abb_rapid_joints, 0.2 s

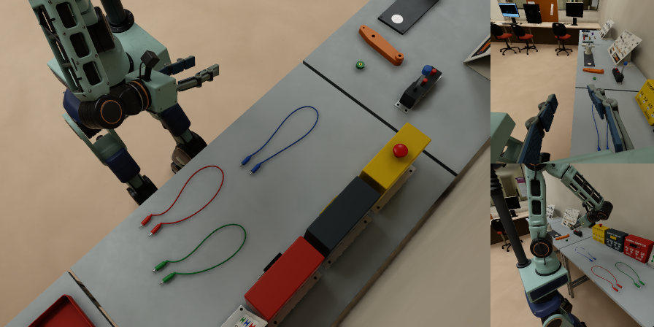R joints 24 5 -1 133 53 88 21, 312 115 374, -4 90 -43, 95 17 25, 64. Torso joints 399. Base. Camera 823 -237 1174, -30 28 -91, 73 69 -3
MoveAbsJ [24.1,4.5,-1.0,133.0,53.0,88.2,20.6], vmax, fine, tool0;
g_MoveTo 64.2;
Set_torso [399.0];
Set_base [0.0,0.0,0.0];

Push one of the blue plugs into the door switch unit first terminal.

MoveAbsJ [20.4,9.4,2.0,128.0,43.6,88.5,17.8], vmax, fine, tool0;
g_MoveTo 33.6;
